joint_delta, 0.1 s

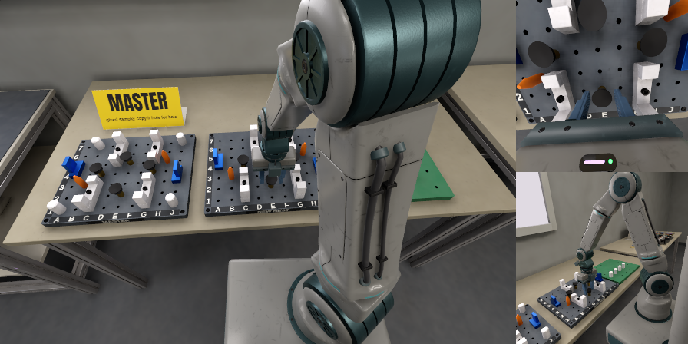R joints -36 14 -21 134 10 32 5, 391 103 58, 1 0 -100, 4 -100 0, 44. Torso joints 496. Base. Head -1 54. Camera -4 149 647, 58 -1 -81, -1 -100 0

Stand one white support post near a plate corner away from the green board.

R499499500499499502501504 B500500500 E499500
